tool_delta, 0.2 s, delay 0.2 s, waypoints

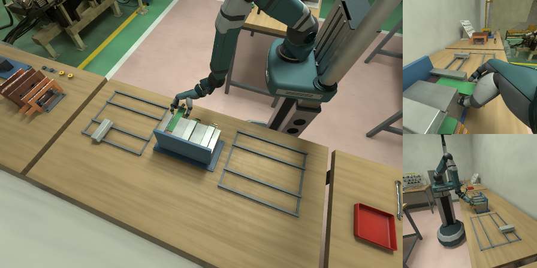R -109 743 532, -31 69 -65, -91 -3 40, 31, tips 15 15 124, 15 79 125, 6 43 69. Base. Camera 842, -1 87 50, 100 1 0

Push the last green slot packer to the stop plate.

R497502497500501500501t500499500i500501500m500500505 B500500500
